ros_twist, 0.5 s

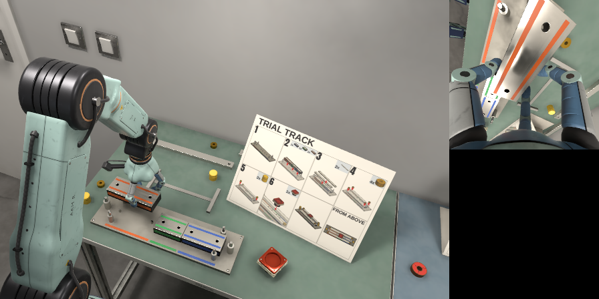R 399 46 102, -1 5 -100, 100 -4 -1, 54, tips 0 -48 147, 23 17 145, -22 17 144. Base. Camera -196 -371 1011, 67 20 -71, 34 -94 6

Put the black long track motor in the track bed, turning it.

twist: {linear: {x: -0.035, y: -0.010, z: -0.020}, angular: {x: 0.00, y: 0.00, z: 0.05}}
gripper: {position: 0.039}
thumb: {thumb_x: 0.000, thumb_y: 0.000, thumb_z: 0.000}
index: {index_x: 0.000, index_y: 0.000, index_z: 0.000}
middle: {middle_x: 0.000, middle_y: 0.000, middle_z: 0.000}
cmd_vel: {linear: {x: 0.000, y: 0.000}, angular: {z: 0.000}}
